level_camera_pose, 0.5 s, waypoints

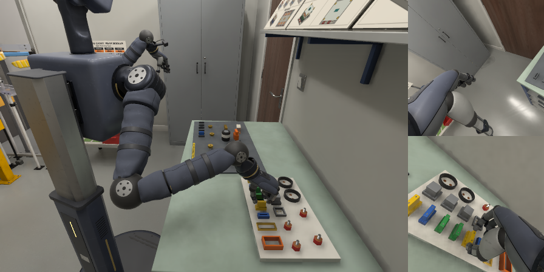R 200 514 532, 0 100 1, 100 0 -2, 18, tips 16 23 124, 16 68 126, 7 45 63, -10 43 56, -22 41 51. L -245 232 1295, 0 100 0, -39 0 -92, 96, tips 15 12 123, 21 -106 124, 4 -106 125, -13 -107 122, -28 -104 102. Base. Camera 572, 0 45 89, 100 0 0
R550629383500600501600500498018t500500500i500500500m500500500r500500500l500500500 L439558574500600500461500408096t500500500i500500500m500500500r500500500l500500500 B500500500

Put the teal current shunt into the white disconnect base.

R550623383500600501600500498026t499496499i500507499m499499510r500498506l501497508
